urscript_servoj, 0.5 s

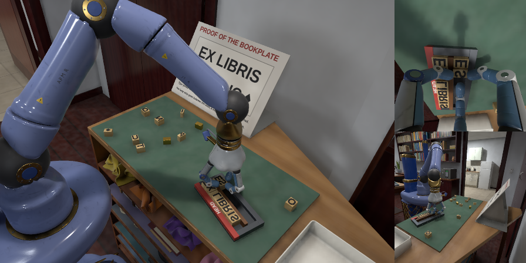R joints -5 35 -42 106 29 48 -14, 465 -208 38, 1 -3 -100, 81 -58 3, 23, tips 0 -22 133, 19 12 133, -12 7 129. Torso joints 453. Base. Camera 55 -555 642, 51 59 -62, 77 -64 4
servoj([-0.0939, 0.6152, -0.7245, 1.8488, 0.5035, 0.8445, -0.2488])
rq_move(214)
set_thumb([0.000, -0.022, 0.133])
set_index([0.019, 0.012, 0.133])
set_middle([-0.012, 0.007, 0.129])
set_torso([0.453])
set_base([0.000, 0.000, 0.0000])

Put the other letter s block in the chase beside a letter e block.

servoj([-0.0963, 0.6192, -0.7211, 1.8502, 0.5062, 0.8407, -0.2467])
rq_move(238)
set_thumb([0.000, -0.020, 0.132])
set_index([0.015, 0.007, 0.130])
set_middle([-0.015, 0.009, 0.131])
set_base([0.000, 0.000, -0.0001])
